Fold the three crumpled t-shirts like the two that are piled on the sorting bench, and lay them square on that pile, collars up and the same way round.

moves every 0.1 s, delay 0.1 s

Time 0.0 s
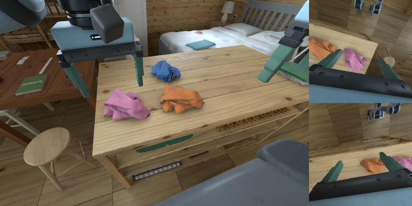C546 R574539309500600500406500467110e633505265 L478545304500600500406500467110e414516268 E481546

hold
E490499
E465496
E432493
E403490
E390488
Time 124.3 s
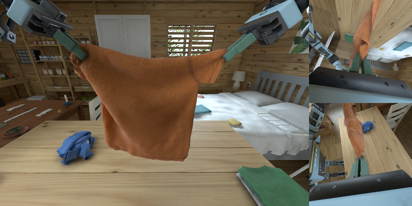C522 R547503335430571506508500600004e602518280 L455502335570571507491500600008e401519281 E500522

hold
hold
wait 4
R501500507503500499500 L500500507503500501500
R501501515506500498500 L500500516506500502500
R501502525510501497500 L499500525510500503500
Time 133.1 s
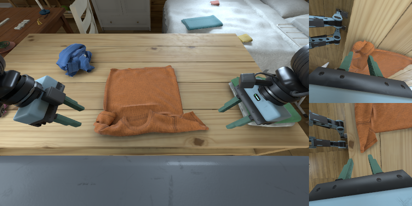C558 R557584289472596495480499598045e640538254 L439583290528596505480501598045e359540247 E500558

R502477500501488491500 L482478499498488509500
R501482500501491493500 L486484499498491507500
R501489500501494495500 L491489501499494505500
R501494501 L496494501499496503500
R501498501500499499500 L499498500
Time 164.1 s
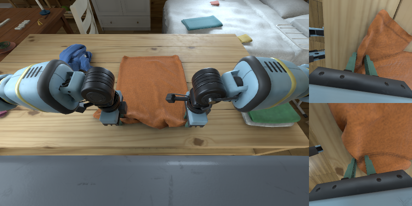C558 R534613297500600500500500600025e610549288 L466613299500600501500499600025e390557286 E500558

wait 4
L500502499
hold
R500502500
hold
hold
L500503499
hold
R500503500
hold
R500502500
hold
L500502499
hold
R500503500
R500503500500500500490 L500503500499500500490
R500502500500500500490 L500503500499500500490
R500502500499500500490 L500503499499500500491
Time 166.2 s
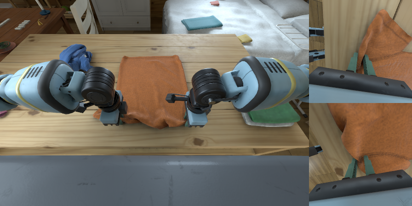C558 R534613297500600501500499600016e610549288 L466613299500600501500499600016e390557286 E500558

R500502499499500500492 L499502498499500500492
R500503499499500500494 L499503498499500500495
hold
L500502500
R501502499
L500503499
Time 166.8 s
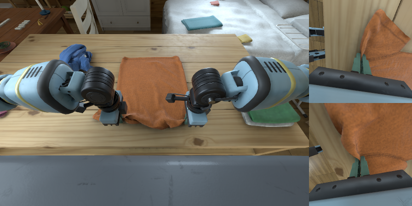C558 R534613297500600500500500600004e610549288 L466613299500600501500499600004e390557286 E500558

L500503499500500500490
hold
R500503499 L500502499
hold
hold
L500503500
R500502499
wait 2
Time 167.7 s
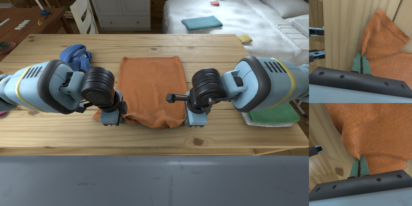C558 R534613297500600500500500600004e610549288 L466613299500600501500499600004e390557286 E500558

R500503500 L500502499
hold
hold
hold
R500502500 L500503500
hold
hold
hold
L500502500
R500503500
hold
hold
R500502500 L500503500
hold
hold
hold
R500503500 L500502500
hold
hold
R500502500 L500503500
hold
hold
hold
R500503500 L500502500
hold
hold
R500502499
L500503500
hold
R500503500
L500502500
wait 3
R500495499 L498495499
R501488498 L496488499
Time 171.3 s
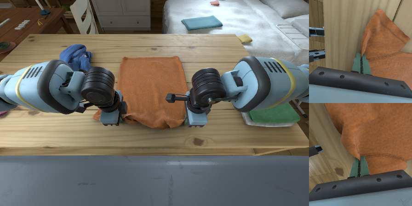C558 R534613297500600500500500600004e610549288 L466613299500600501500499600004e390557286 E500558

R500479498 L495480498
R500474497 L495475497
R500471498 L493472495
R500472498 L492471493
R500472496 L492471493
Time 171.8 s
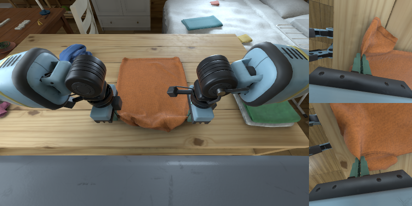C558 R534600296500600500500500600004e611542288 L463601297500600501500499600004e386550285 E500558

R501473493 L492473493
R501478493 L493477493
R500484494 L495482494
R499491497 L497490497
R499497499
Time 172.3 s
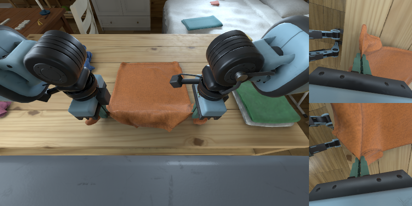C558 R534588293500600500500500600004e611537288 L459588293500600501500499600004e384545283 E500558

R500500500 L500500500
hold
hold
hold
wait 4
R499505494495500499500 L499505494494500500500
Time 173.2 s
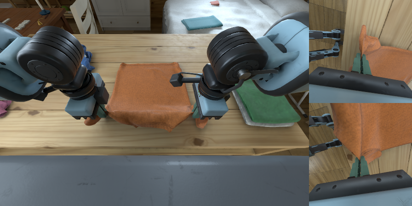C558 R534588293500600499500501600004e611537288 L459588293500600501500499600004e384545283 E500558

R499510488490500499500e498505502 L498511487489500500500
R500514486486500500500 L498515484486500500500
R501516485484500500500 L499516483484500500500
R501519486484500500500 L500518485483500500500
R501519488485500500500 L500519489484500500500e502512501
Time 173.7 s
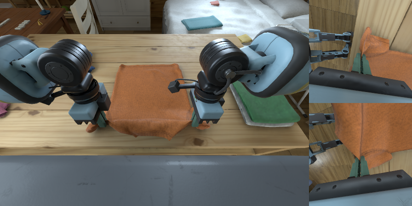C558 R534596286501597475500525597004e610543289 L459596285500597475500525597004e384551283 E500558

R500520493488501500500 L500520493488500500500
R500521497491500500500e498512501 L500520497492500500500
R500521500 L500521500495500500500
R500521502499500500500 L500522503498500500500
R500518505 L500519506
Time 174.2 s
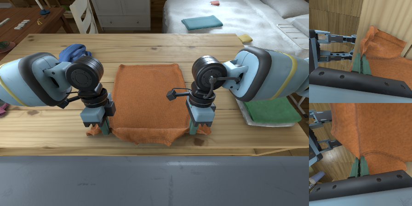C558 R534606284501592462500538592004e609550289 L459606284500592461500539592004e385556282 E500558

R500515507 L501515508
R500509505 L501509506
hold
hold
hold
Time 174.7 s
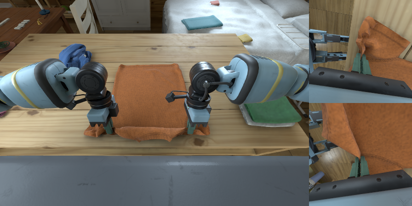C558 R534610286501593462500538593004e608552289 L459610286500592462500538592004e386558283 E500558

hold
hold
R500500500500500500532 L499500500500500500533
hold
L500500500
hold
